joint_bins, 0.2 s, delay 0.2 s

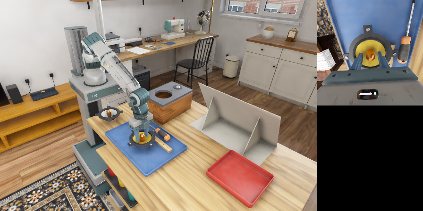R joints 20 57 26 74 -26 55 10, 687 -37 69, 0 0 -100, -1 100 0, 44. Torso joints 555. Base. Camera 1314 -454 718, -65 54 -53, 64 77 0

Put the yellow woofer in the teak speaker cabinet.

128 128 128 128 128 128 128 102 128 128 128 128
